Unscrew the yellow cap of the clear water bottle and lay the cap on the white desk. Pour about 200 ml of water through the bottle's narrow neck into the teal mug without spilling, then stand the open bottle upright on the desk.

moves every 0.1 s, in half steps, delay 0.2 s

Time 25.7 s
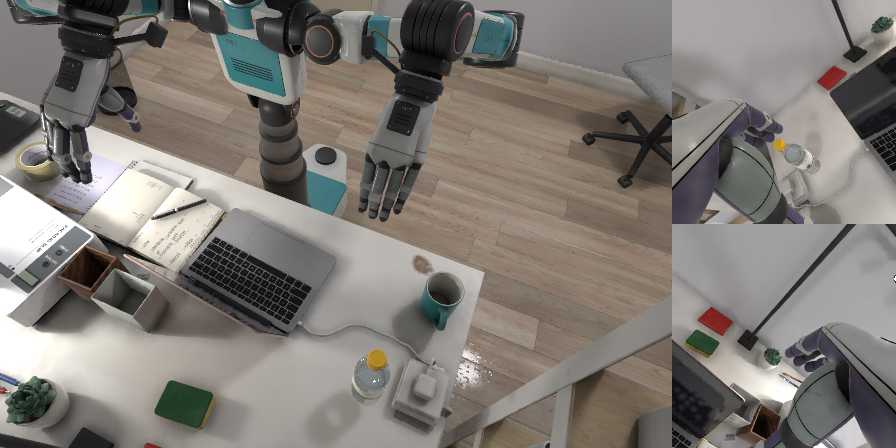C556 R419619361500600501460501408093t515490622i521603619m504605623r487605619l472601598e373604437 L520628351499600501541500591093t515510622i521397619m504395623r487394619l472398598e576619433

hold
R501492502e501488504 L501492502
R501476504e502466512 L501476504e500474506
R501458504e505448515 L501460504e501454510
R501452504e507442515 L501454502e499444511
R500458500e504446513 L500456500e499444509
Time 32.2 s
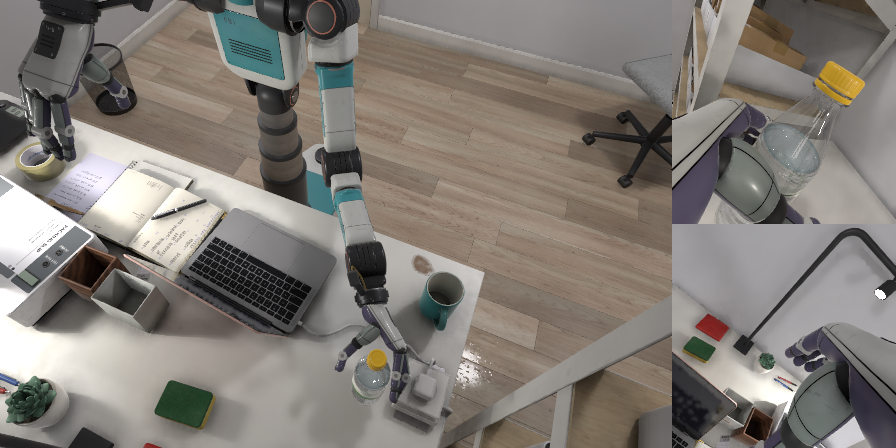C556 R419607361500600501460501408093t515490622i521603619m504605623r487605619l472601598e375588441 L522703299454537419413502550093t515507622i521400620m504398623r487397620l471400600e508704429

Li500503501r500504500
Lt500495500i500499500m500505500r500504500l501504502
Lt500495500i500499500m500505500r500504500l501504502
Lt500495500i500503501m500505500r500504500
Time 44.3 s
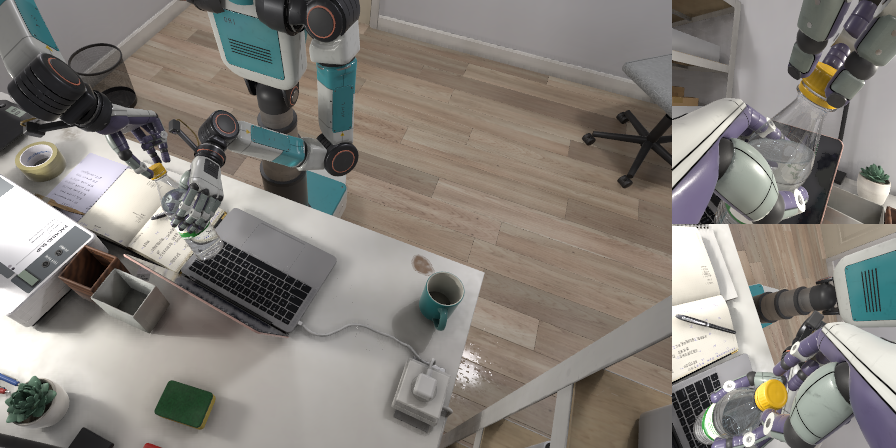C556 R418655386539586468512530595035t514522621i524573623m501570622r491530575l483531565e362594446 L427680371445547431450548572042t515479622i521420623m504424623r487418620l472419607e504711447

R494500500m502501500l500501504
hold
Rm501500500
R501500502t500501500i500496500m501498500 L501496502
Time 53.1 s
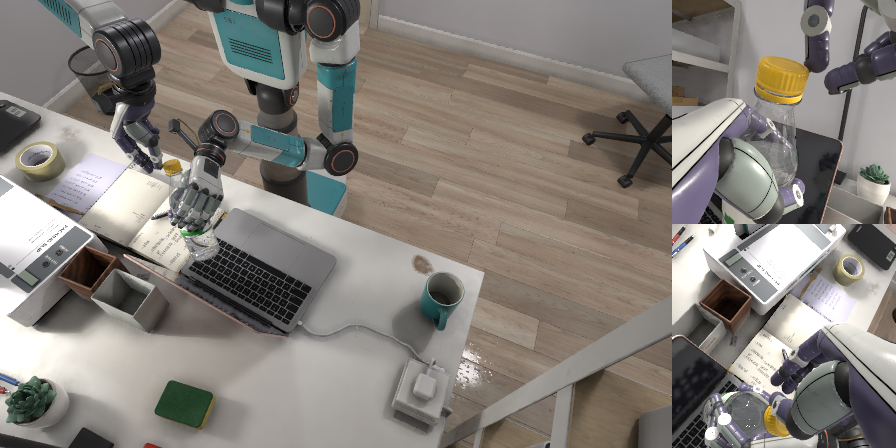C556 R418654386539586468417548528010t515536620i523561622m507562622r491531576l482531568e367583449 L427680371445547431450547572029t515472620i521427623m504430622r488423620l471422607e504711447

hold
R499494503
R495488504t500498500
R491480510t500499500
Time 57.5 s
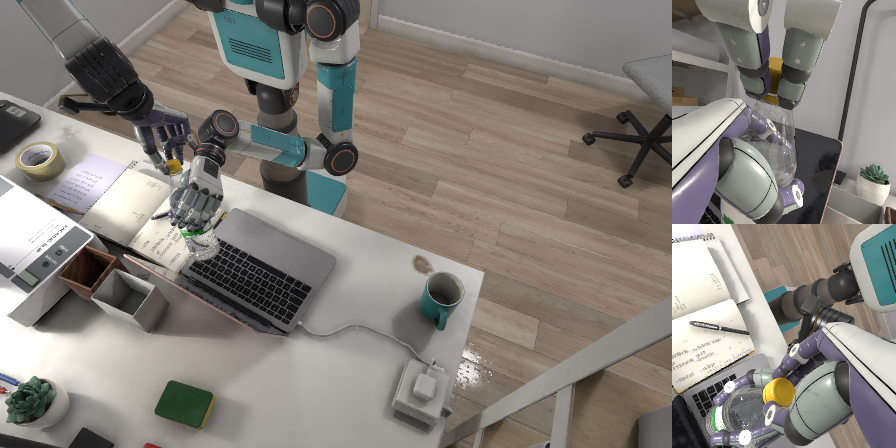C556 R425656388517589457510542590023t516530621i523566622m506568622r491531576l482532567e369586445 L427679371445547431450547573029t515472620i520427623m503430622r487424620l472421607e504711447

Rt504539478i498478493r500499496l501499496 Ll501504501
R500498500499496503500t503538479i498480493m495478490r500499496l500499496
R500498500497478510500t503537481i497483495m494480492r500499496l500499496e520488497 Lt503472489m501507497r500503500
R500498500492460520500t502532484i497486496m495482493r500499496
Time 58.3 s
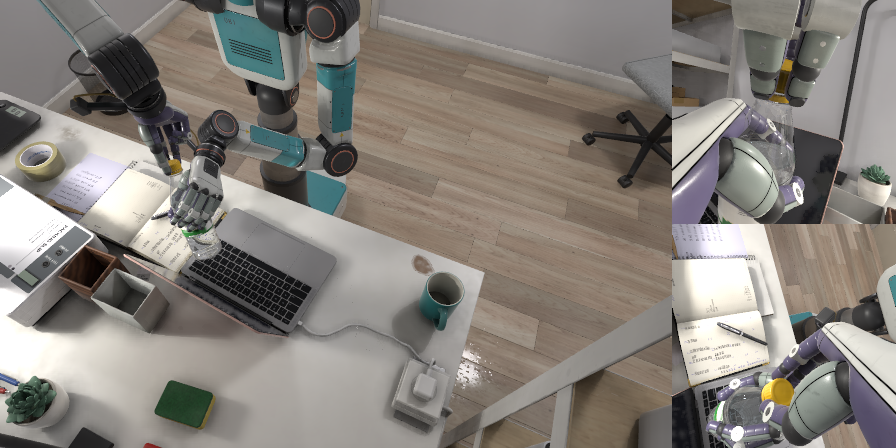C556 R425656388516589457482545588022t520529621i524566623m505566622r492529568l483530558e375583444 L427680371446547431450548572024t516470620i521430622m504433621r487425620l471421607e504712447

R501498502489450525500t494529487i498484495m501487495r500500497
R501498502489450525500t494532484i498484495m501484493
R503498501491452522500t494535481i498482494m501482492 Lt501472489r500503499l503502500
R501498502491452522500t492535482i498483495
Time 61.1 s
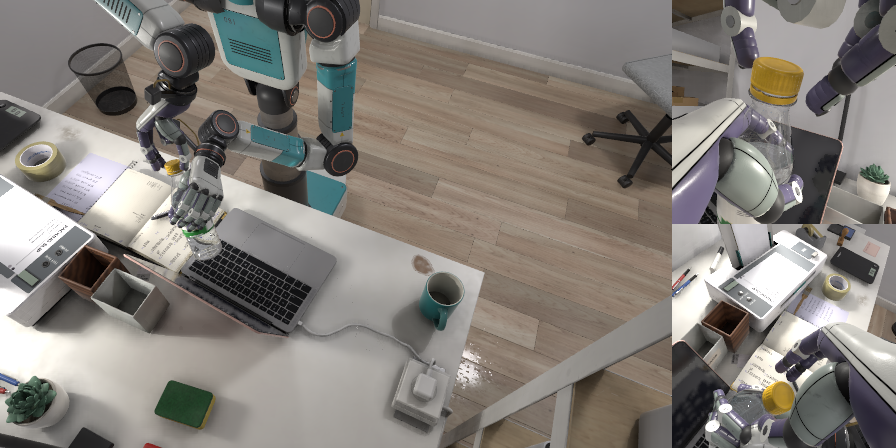C556 R425656388517589458410531530046t515517622i524578623m506578623r492530577l482532569e384575446 L427680371445547431450547572022t516469619i521431622m504432621r488424619l473420606e504712447

R496478512499502498500 Lr500503500l501503500
R495474516503518490500
R497478516507536483500
R499484511511554475500 Lm500502499r500501500l501503500
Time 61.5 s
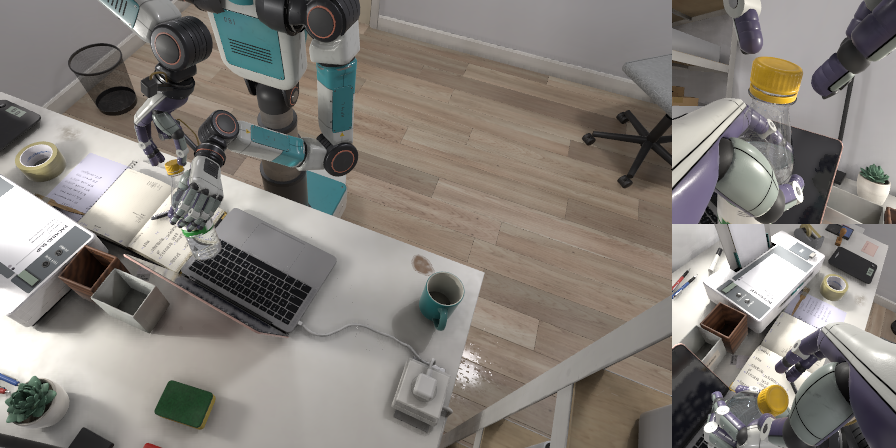C556 R424653390517589457411533532046t515517622i524578623m506578623r492531578l482532570e383574448 L427679371445547431450547572022t517469619i521431622m504433621r487425619l473421607e504712447

R501490508513566470500
R500494506514570468500e478516497
R498496507514570466500
R501494508514570466500
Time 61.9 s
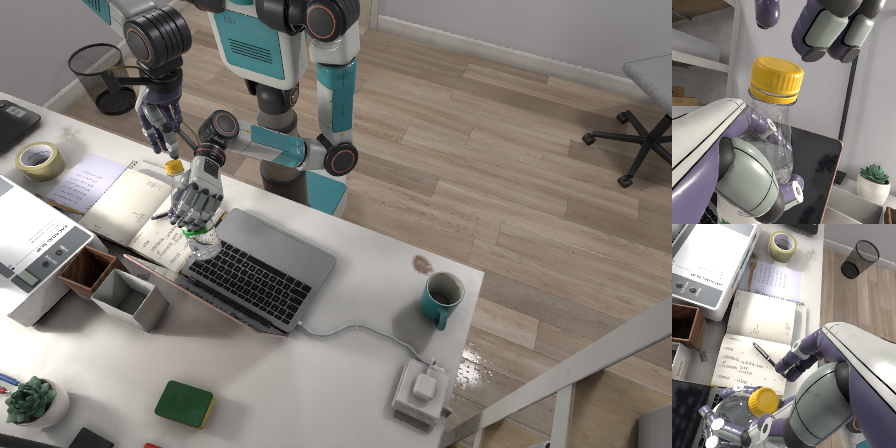C556 R424650392516589457441544568046t515517622i524578623m506578623r492531578l482532570e379575448 L427680371445547431450547572022t516469619i521431622m504433621r487425620l473421607e504712447

R501494508514566468500
R500496506511554475500
R499496504506538481500e477506512
R501498504504520488500
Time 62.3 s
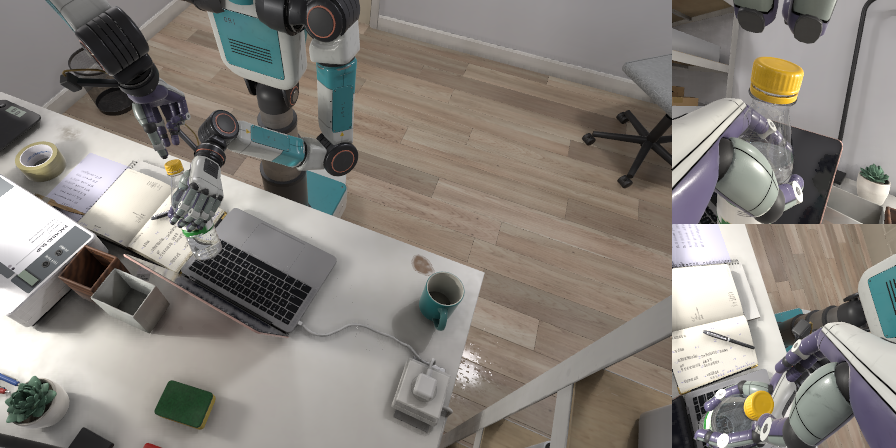C556 R424649393516589458495544590046t515517622i524578623m506578623r492531578l482532570e371579449 L427680371445547431450547572022t516469619i521431622m504433621r487425620l473421607e504711447

Lt501474489r501503499
R500498500500500500500
hold
R500502500i500498500m500499500 Lt502474490m500502500r500505499
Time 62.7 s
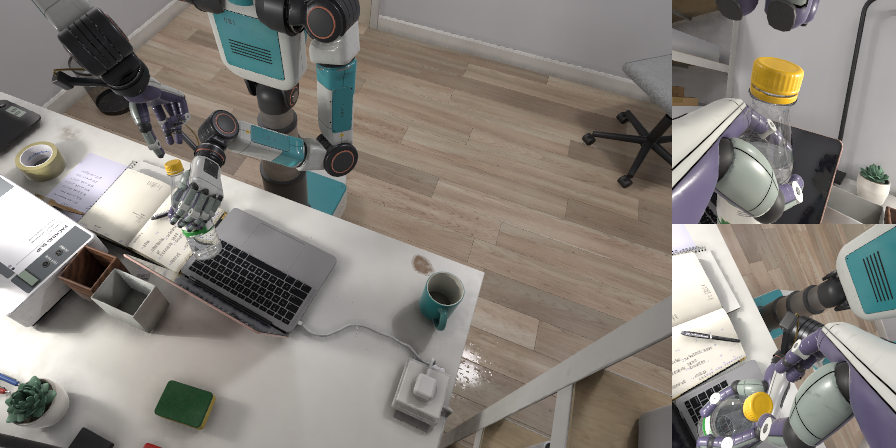C556 R424648394517589458510541591046t515517622i524578623m506578623r492531578l482532570e368580450 L427680371445547431450547572022t516469619i521431622m504433621r488425619l473421607e504712447

R503512490502498499500t500503500m500498500
R506522481504498499500t501514497i499493499m500493498r500499497l501500498
R508526480504500499500t500502500i500498500m500498500r500500499l500500501
R506524485502500499500t500502500i500498500m500499500l500500501
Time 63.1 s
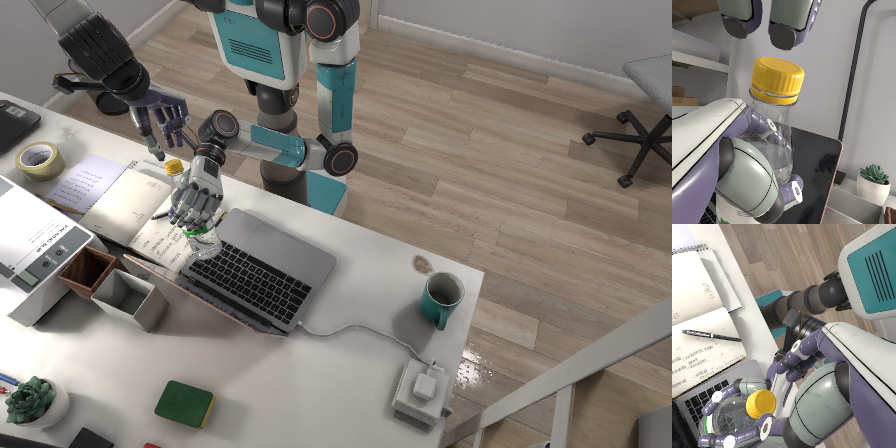C556 R425650392517590459510540591043t515518622i524576623m506577623r492531578l482532570e369581449 L427679371445547431450547572022t516469619i521431622m504433621r488425619l473421607e504712447

R504518492t501511497i500493499m500493499r500500498l501500499
R503512497t499498501i500501500m500500501r500500501l500500501
Ri500502500
R501502502t499493502m500504501
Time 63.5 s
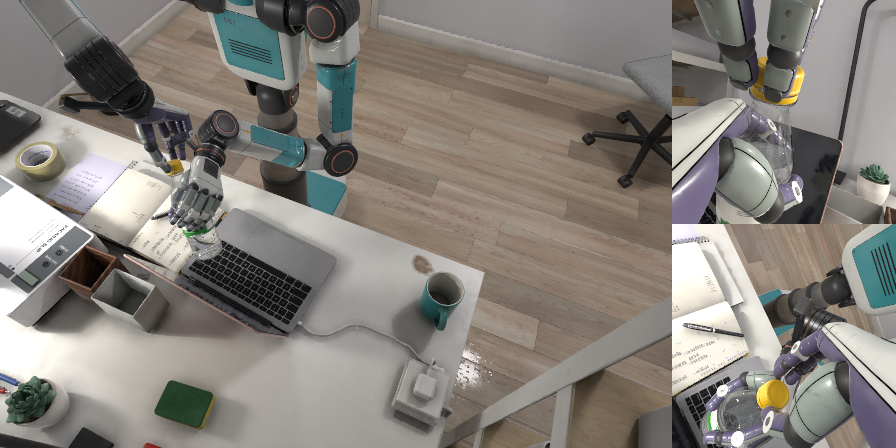C556 R426655389518590460510539592029t516526621i523570622m506571622r492531577l482532569e371585445 L427680371445547431450547572022t516469619i521431622m504433621r488425619l473421607e504712447

hold
Rt500499500
Rt500504500m500498500
Rt500507499i500496500m500495500
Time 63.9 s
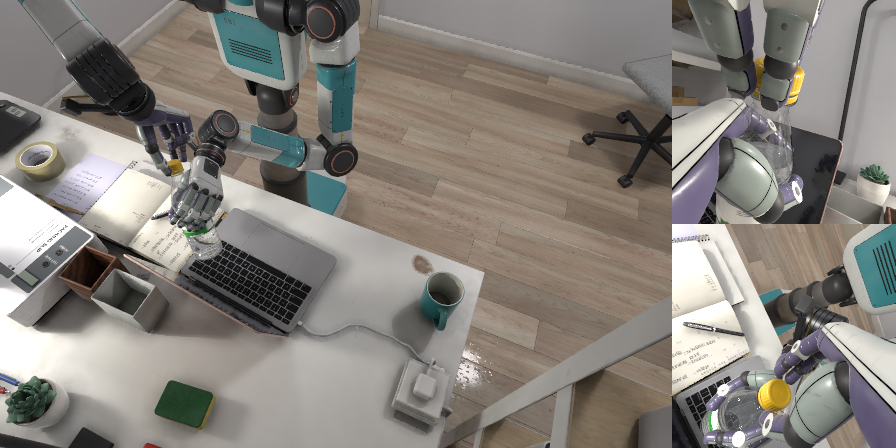C556 R426656389518590460510539592039t515520622i524574623m506574623r492531578l481532571e371586445 L427680371445547431450548572022t516469619i521431622m504433621r488425619l473421607e504712447

Rt500506500i500493500
Rt500505500i500490500m500495500
Rt500499500i500497500m500495500
Ri500498500m500495500
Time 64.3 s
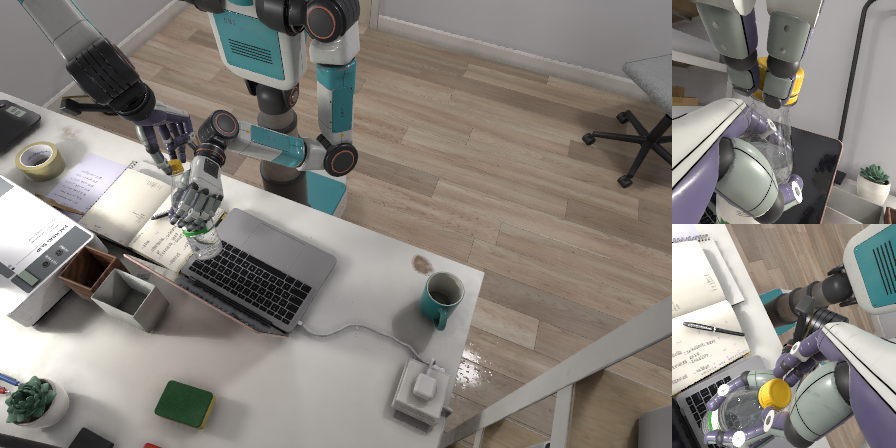C556 R426656389518590460510539592030t515525622i524569623m506569623r492531579l481532571e371586445 L427680371445547431450548572022t516469619i521431622m504433621r488425619l473421607e504712447

Rt502518494i499494498m500493497r500500498l501500498
Rt504534486i498485496m499487494r500499496l502499496
Rt504534486m499487494
Ri498485496m499486494r500499496l502499496
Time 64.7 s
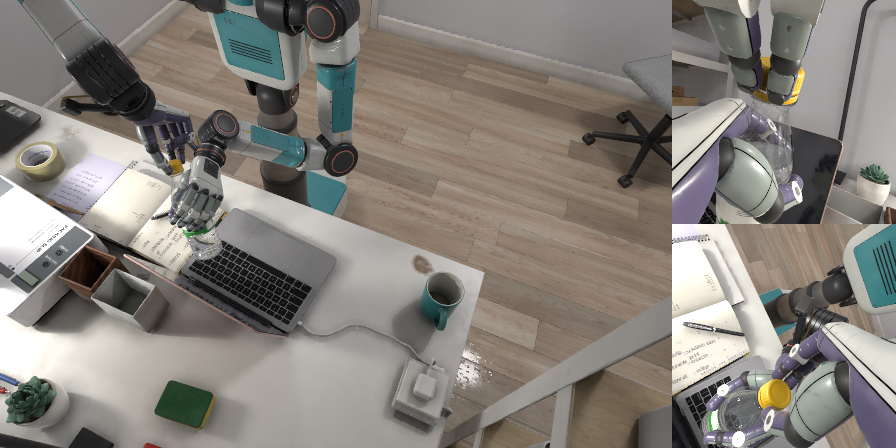C556 R426656389518590460510539592025t515526622i524566622m506566623r492531578l482532570e371586445 L427680371445547431450547572022t516469619i521431622m504433621r488425619l473421607e504712447

Ri498484496r500499496l502500496
Rt504530487r500499496l502500496
Rr500499496l501499496
R501498502501498502500r500499496l500499496
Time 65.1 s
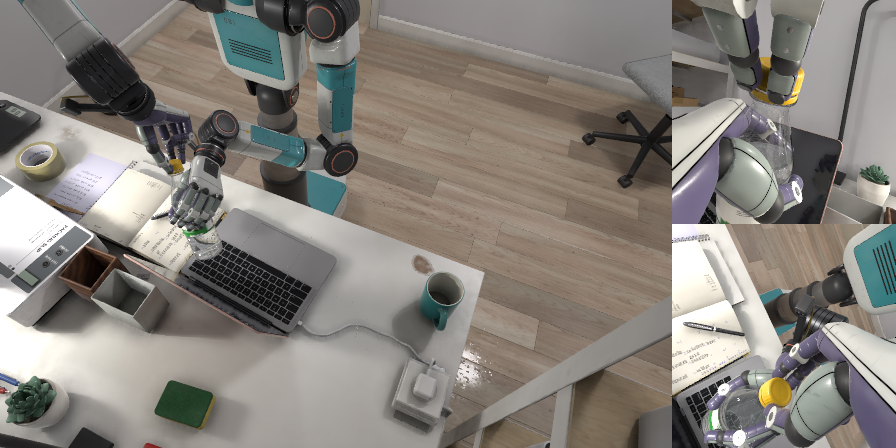C556 R426656389518590460510539592023t514528621i524567623m505566622r492530573l484531564e371586445 L427679371445547431450548572022t516469619i521431622m504433621r488425619l473421607e504712447

R501498502498486507500
R501498502493474511500t505530487r500499496l500500498
R501498502492468513500t504528488m500487495r500499496l501501498
R501498502494466515500t503531486i498483495m501487494r500499496
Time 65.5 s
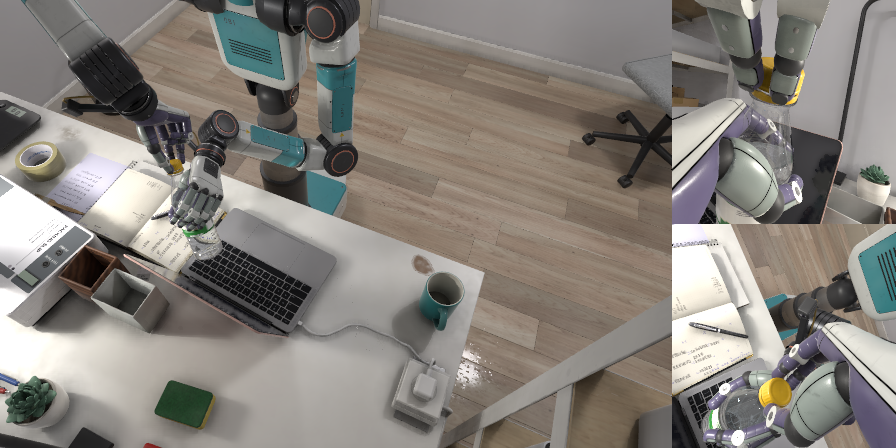C556 R426656389517590460501540592023t515528621i524567623m505565622r492529570l483530560e372585444 L427679371445547431450548572022t516469619i521431622m504433621r488425619l473421607e504712447

R501500502494468515500t502534484i497481494m501486494r500500496l500501499
R501500502494470513500t500537481i497479493m500484492l500501499
R501498502494480508500m500485493
Rt497538480i498478493r500501497
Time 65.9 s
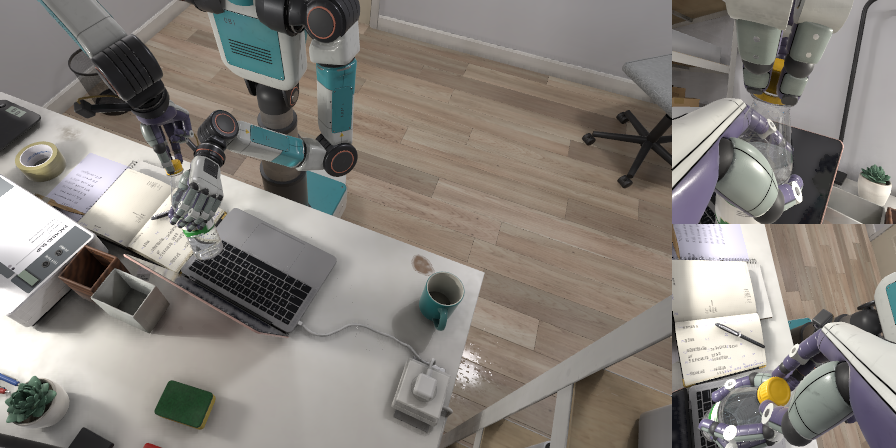C556 R426656389518590461475543587022t520528621i523566623m506564622r492528566l484531557e376584443 L427680371446547431450548572022t516469619i521431622m504433621r488425619l473421607e504712447

hold
Rt495537481i498479493
R499498503499498503500t494535483i498480494m499488495
R499498503498486507500t494534484i498481494e511488502
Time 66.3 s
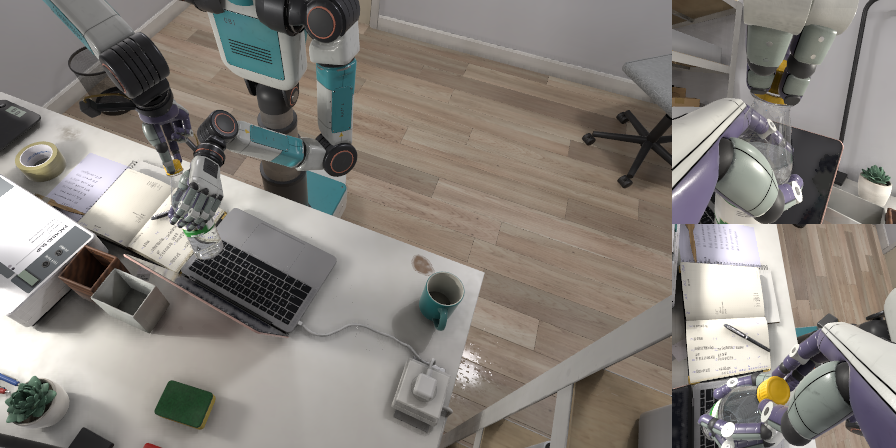C556 R426656389518590460469544585022t521528621i524567623m506563621r492529564l483531556e377583443 L427680371446547430449548572021t516468619i521431622m504433621r488426619l473421607e503712447

R501498502496472512500t493533485i498482495m500489496
R501500502492466515500t492531485i497483495
R499500503492466515500t491530486m501491496 Lr501502500
R499498503492466515500t488529487i498484496m500492497
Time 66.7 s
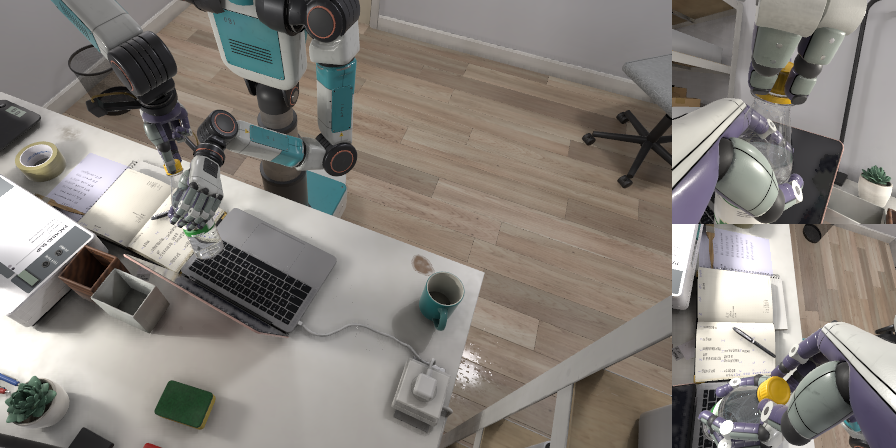C556 R426656389518590461459543580021t521529622i524566623m505563621r492529564l483531556e379581443 L427679371446547430449548572021t516468619i521431622m504433621r488426619l473421607e503712448

R499498503492464515500t487528488m500493497
R501498502492464515500t486528487
R501498502492468515500t485526489i498484496
R501498502495480510500t489525489i498486496
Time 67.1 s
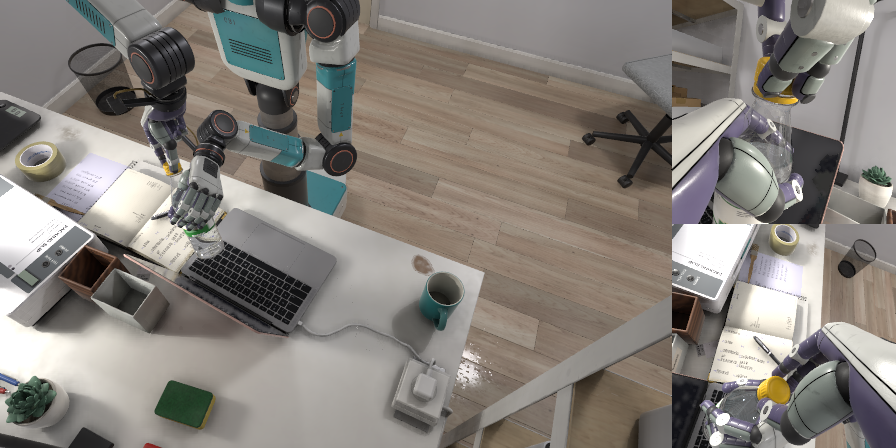C556 R426656389518590461433541563021t522529622i524567623m505563622r492529564l483531556e381579444 L427679371446547430449548571020t517468619i521431622m504433621r488426619l473421607e503712448

Rt499522491m500486494
Rt505521492i498490497
Rt508523492i497490497m500484494
R504500505500494500500t506520494i498492498m500488496
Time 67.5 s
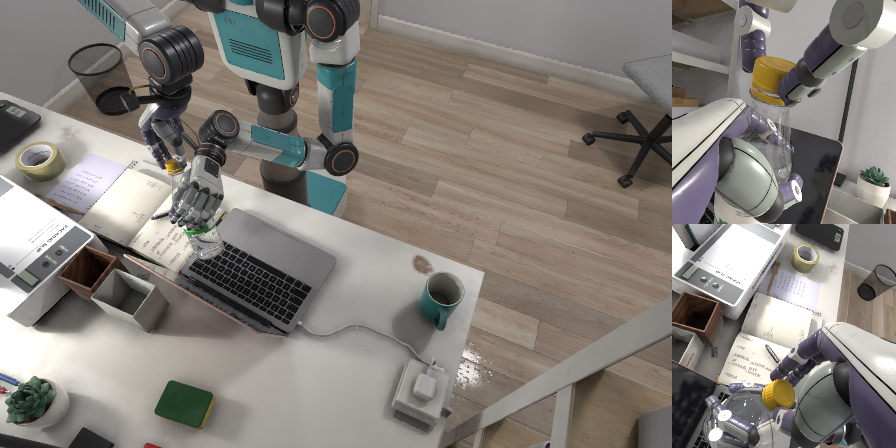C556 R425656389517590460424538553021t505530620i525564622m506568623r492529564l483531556e382578444 L427679371445546430450548572020t516468619i521431622m504433621r489426619l473420606e504712448

R502500506494466513500t501507498i499497499m500496499r500500499
R501498504487438525500t498501499i500499500m500501500r500500501l501500500e512474517
R502498506484426533500i500499500r499500500l499500500
R502498506484424533500t497502499r500500499l499500500
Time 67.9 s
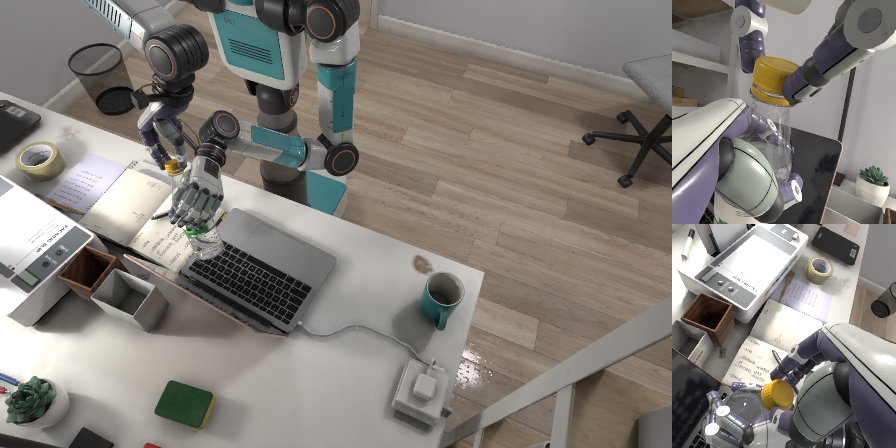C556 R425656389518590460413533537023t508528621i525565622m506568623r492529564l483531556e383577445 L427679371445546431450548572020t516468619i521431622m504433621r489426619l473420606e505712448

R501500502484422533500t510506500i498500500m500498500r499502512l499501514e487486517
R501500502484422533500t512513498i497495499m500494499r499502509l500500511e470502512
R501498504484422533500t511520494i497490498m500490497r499501504l501500506e450518508
R500496500484424533500t504519494i498486497r500499496l501500496e445518512
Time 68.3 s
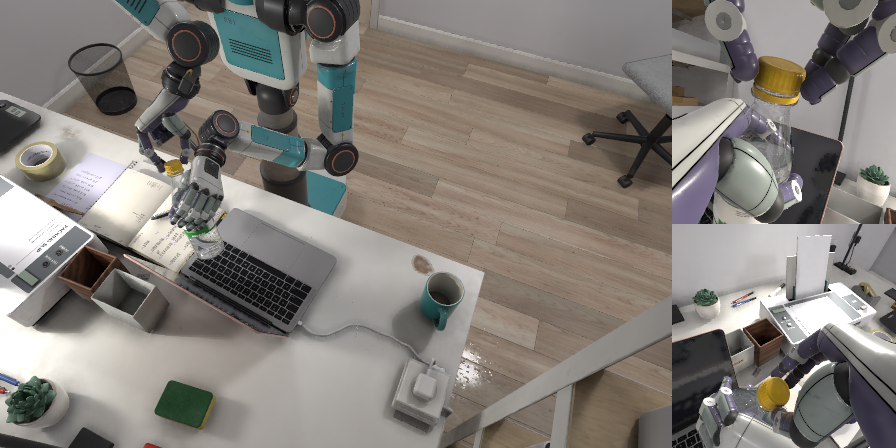C556 R425656389518590461403509477024t509529621i525568623m506567622r492529570l483531562e383572449 L427679371445547431450547572020t516468619i521431622m504433621r488426619l473421607e504712447

R500496500484424533500t500515495i499489498m500494498r500499496l502500496 Lm499500500r499501500
R503496501484422533500t499508498i500492499m500498500r500499496l501500496
R503496501484422533500t502500500i500497499m500504501r500499496l501500496
R503498501483422531500t503499501i500498500r500500497l500500501
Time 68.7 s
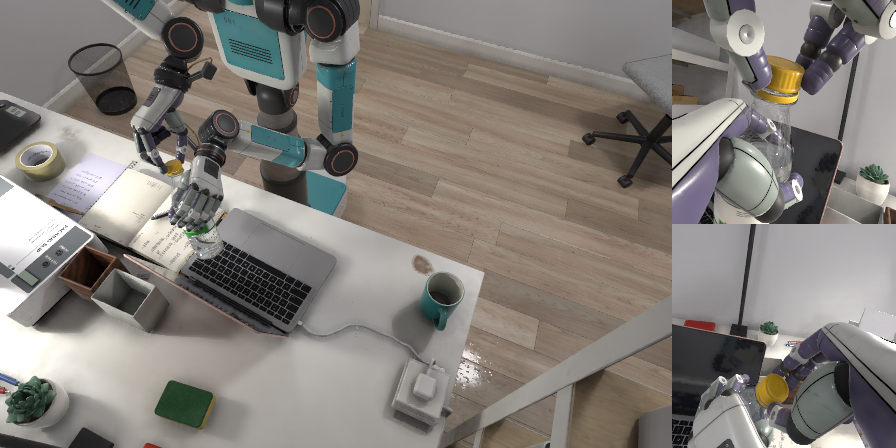C556 R425656389518590461434482427021t512531621i524570623m506565622r492529570l483531562e372574453 L427679371445547432450547573020t516467619i521431622m504433621r488426619l473421607e504712447

R503500501483422531500m500502500r500501502l500500505e419540536
R503500501484422533500t503501500r500501505l500501507e403570537
R499500503484422533500t501503499i500496499m500498499e404580541
R499500503484422533500l500501504e423570541
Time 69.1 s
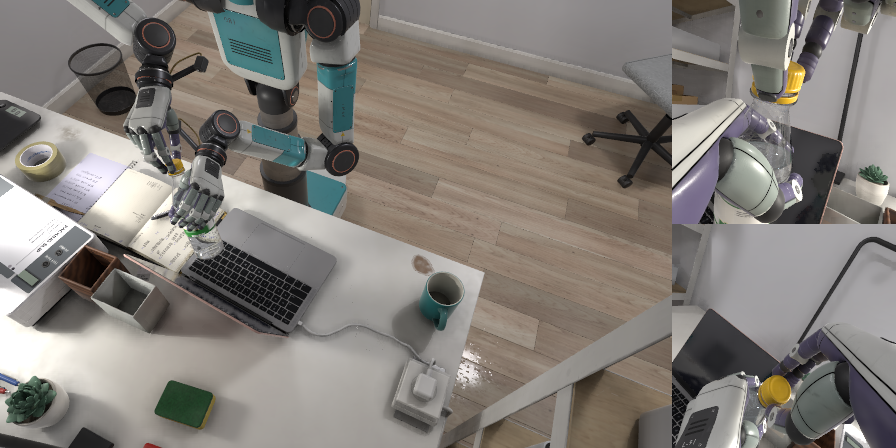C556 R425656389518590461485463408026t512529622i524571623m506569623r492529569l483531561e359579460 L427679371444547431450547573021t516467619i521431622m503433621r488426619l473421607e504712447

R501500502484422533500t501502500r500500501e450544534
R501500502486422532500t500504499i499494499m500497499e482508523
R503500503486422532500t499509498i499491499m500494499r500500498l501500500
R505498503484422533500t499516495i498488498m500490497r500499496l501499497
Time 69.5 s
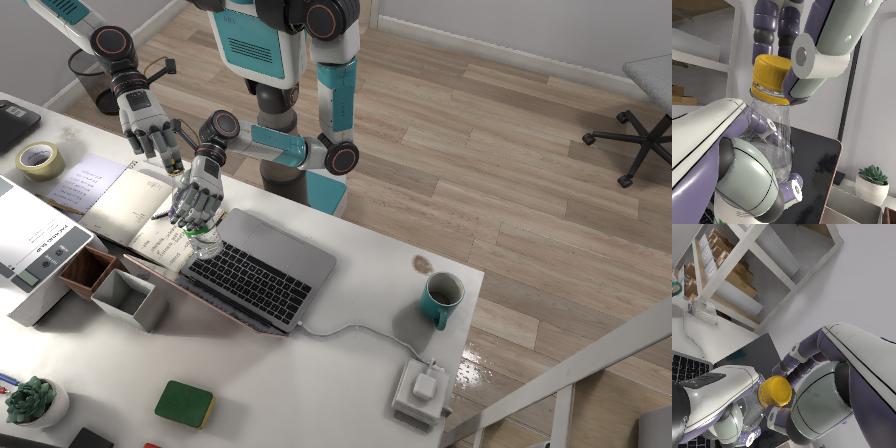C556 R425656389517590461555458427026t513529622i524570623m506568623r492530574l483532566e343592469 L427679371444546431450547572021t516467619i521431622m503433622r488426619l473421607e505711448

R503496503484422533500t500518494i499488498m500490497l501499496e576416481
R501498502486422532500t501515496i499493499m500494498r500499496l501499496
R501498502486422532500t502510497i500496499m500496499r500499496l501500496
R501498504486422534500t503508498i499498499m501497499r500499496
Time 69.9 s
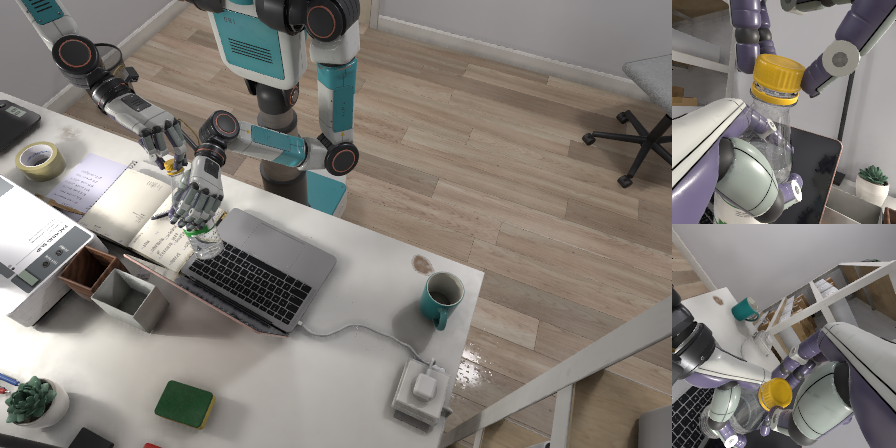C556 R425655389517590460593472478023t508529622i524567623m506567623r492529571l483531563e352579468 L427679371445546431450548572021t516467619i521431622m503433622r488425619l473421606e505712448

R501500504484424535500t504506498m501498499r500500496e569478462
R501500504484424535500t505505499i499499500m501499500r500501498l500500501e585472463
R503498503488438527500t504505499i500499500m500499500r499501500l500500503
R505498503496470514500t502507499i500497500m500498500
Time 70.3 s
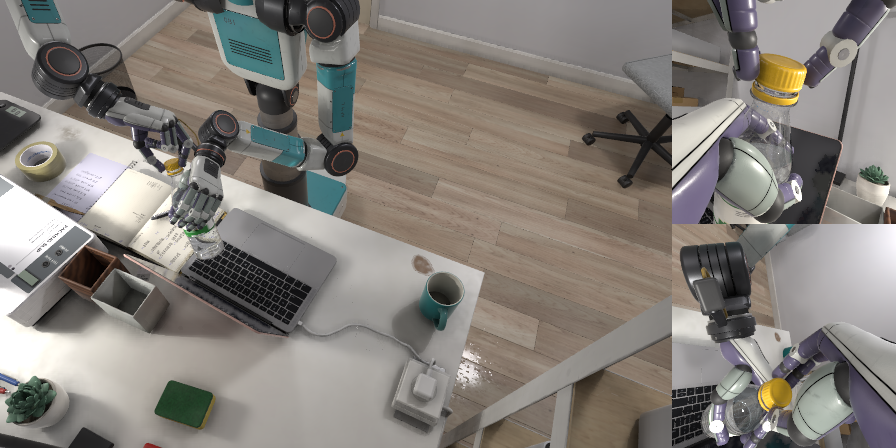C556 R425655389518590460593499537024t509528622i524567623m507567623r492528568l483531559e367572460 L427680371445547431450548572021t516467619i521431622m503433622r488425619l473420606e504712448

Rt501509498i500496499m500497499l500500502
Rt501508498r500500498
Rt502507499i500499500m500499500r500500498
Rt503506499r500501500l501501502
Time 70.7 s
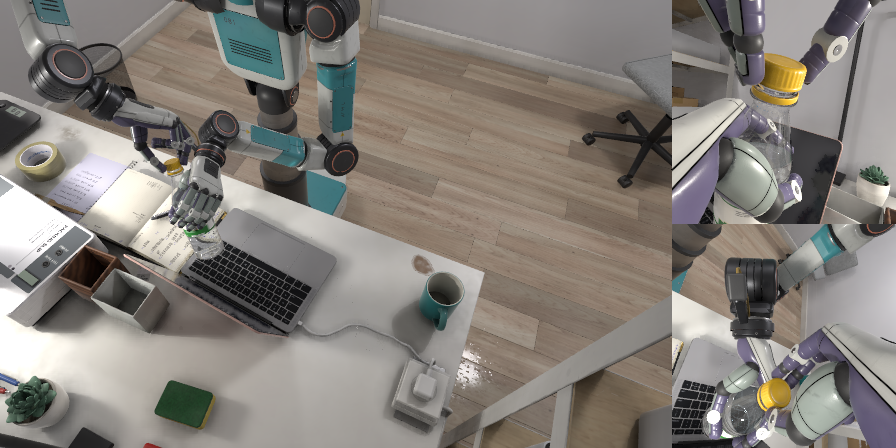C556 R425655389518590460582509556025t511527622i524567623m506566623r492529569l483531561e377569456 L427680371445547431450548572020t516467619i521431622m503433622r488425619l473420606e504712448

Rt502507498 L500498500503502497500
Rt502506499r500500501l501501503 L498498501506514492500r501502500l500503501
Rt502505499m500500499r500500501l500500503 L497500503506526487500
Ri499499500m500501500r500500502l500500503 L497500505508532485500e550482462
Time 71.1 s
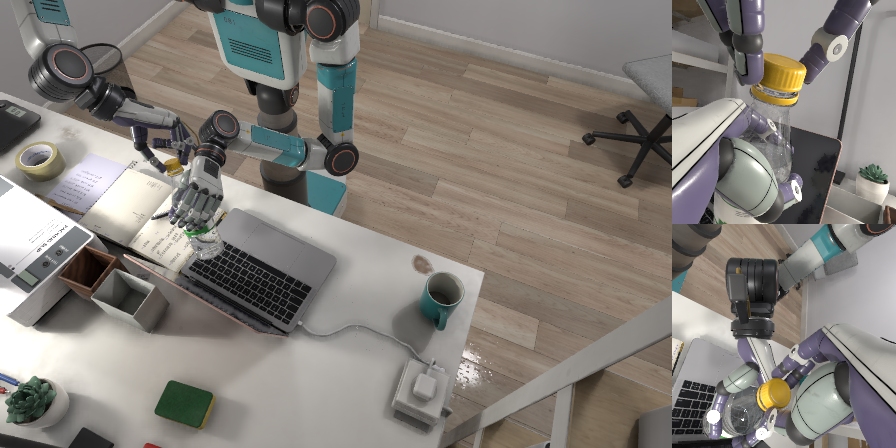C556 R425655389517590460582509556025t512527623i524567623m506567623r492530570l483531562e377569456 L426680371444548432452548574020t516467619i521431622m503433622r488425619l473420606e504712447

Rt502505499r500500502l500500503 L497500505510530486500l500503500
R501494504r500500502l500501503 L499498504507518489500
R501490508t501505499l500501503 L501498504503508495500
R499482511i500500499r500501501 Lr500501500l500504501
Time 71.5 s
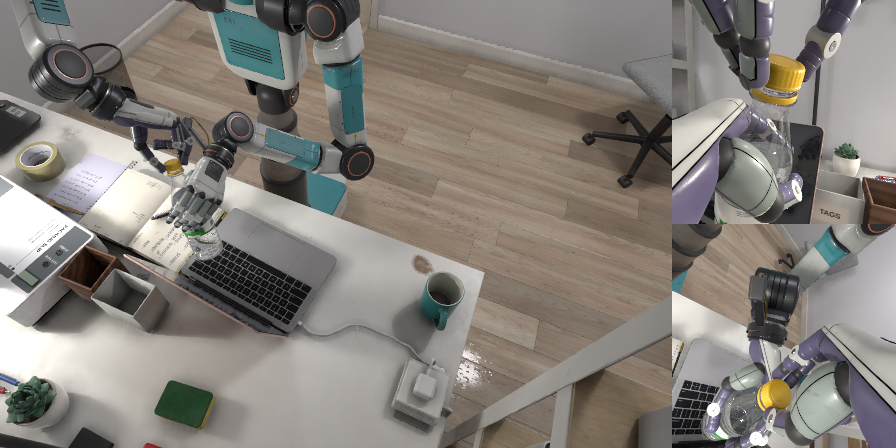C556 R425655389517590461582509556027t513526623i524567623m506568623r492530573l483531565e377569456 L425681372436556447473548584021t516467619i521431622m503433622r488425620l472420607e514708441

R498474513t501505499l500500502e502484518 L500500500
R496470514501510496500r500500501l500500502
R496470512502516493500t501500500i500499501m500499500r499501503l500501502 Ll501503500
R497480510503512495500t501499500l500501502
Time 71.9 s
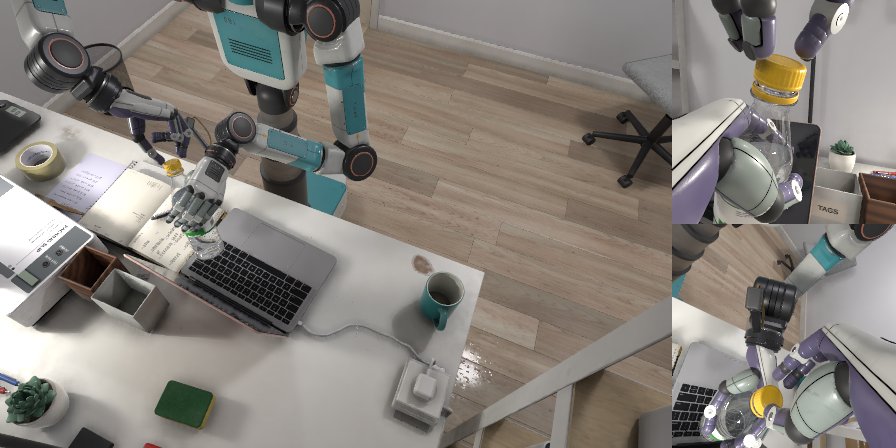C556 R425652391517590461582508556024t514528622i523567623m506568623r492531575l482532567e378566458 L425681372435557449475548584021t516467619i521431622m503433622r488425620l472420607e516708440

R499492504501504497500l500501502
hold
R502500499
R500500500501506497500t500499500i500501500l500500501
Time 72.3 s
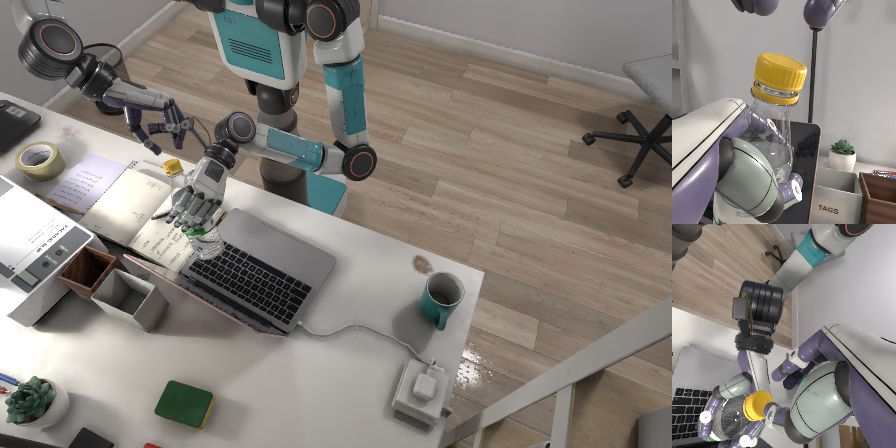C556 R424648392518590460587505549023t515529622i523566623m506567623r491532578l482533569e376564462 L425681372436557449475547584020t516467619i521431622m503433622r488425620l472420607e515708440

R500502500506532487500t500496500i500504500m500504500
R500502500513560475500t500492500i500508500m500507500
R500502500514572468500t500491500i500510500m500509500
R500504500514574468500
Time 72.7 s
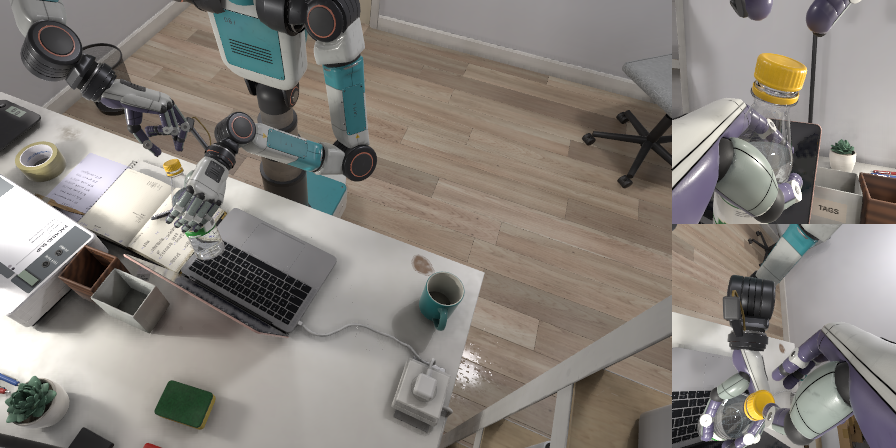C556 R424648392517590461592500540024t515528622i523567623m506567623r491532578l481532570e374565463 L425681372435557449475547584020t516467619i521431622m503433622r488425620l472420606e515708440

R500504500514574468500i500503499
R502504499514574468500 Lt502476491m501501500l502503501
R502504499514572468500
R500506500515572470500
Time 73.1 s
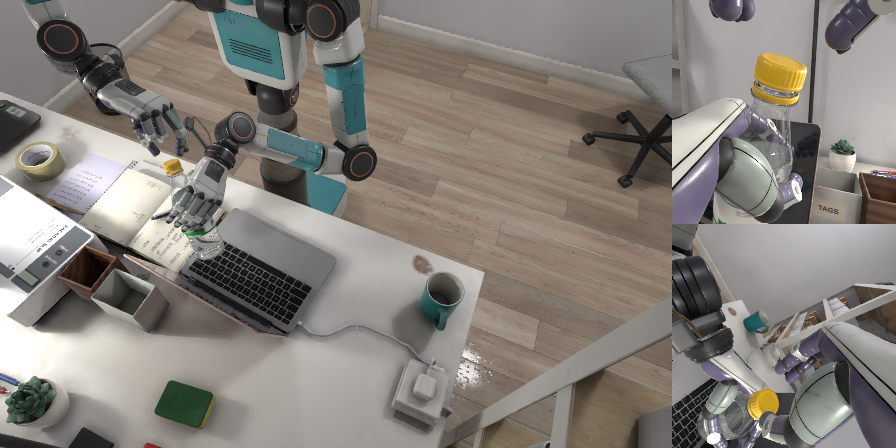C556 R424649391517590461593472476042t515519622i523576623m506576623r491532578l481532570e361569471 L425681372435557449475547584020t516467619i521431622m503433622r488425620l472420607e515708440

R498506501515574470500e401654500 Lr499501499l501502500
R493504498513574470500 Ll501503501
R497500497511574469500
R501502496511570469500e504548461 Lr500505499
